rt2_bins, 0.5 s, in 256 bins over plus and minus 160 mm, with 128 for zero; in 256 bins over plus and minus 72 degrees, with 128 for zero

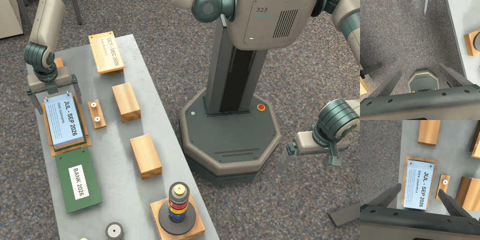R 261 -776 907, 0 0 -100, -23 97 0, 128. L 639 -27 1026, 0 0 -100, 0 -100 0, 128. Base. Camera 1058 -482 1986, -54 10 -84, 12 99 4

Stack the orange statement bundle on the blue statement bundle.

0 53 169 130 127 128 127 1 128 128 128 128 128 128 0 128 128 128
